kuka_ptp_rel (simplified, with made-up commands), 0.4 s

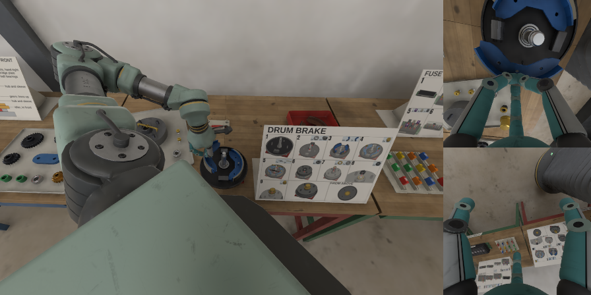R joints -10 123 25 108 -91 110 83, 362 -405 460, 0 0 -100, 0 100 0, 142, tips 0 -82 147, 71 41 147, -71 41 147. L joints 60 86 -88 138 -138 84 -63, 278 373 124, 5 -3 -100, -8 -100 2, 0, tips 0 4 146, 3 -1 145, -11 -10 145. Torso joints 493. Base. Head 48 54. Camera 73 55 679, 39 44 -81, 74 -67 0

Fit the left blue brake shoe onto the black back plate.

L: PTP_REL {A1 -1.01, A2 -0.77, A3 -0.50, A4 1.37, A5 -2.35, A6 0.27, A7 3.72}
L: GRIP(38.8)
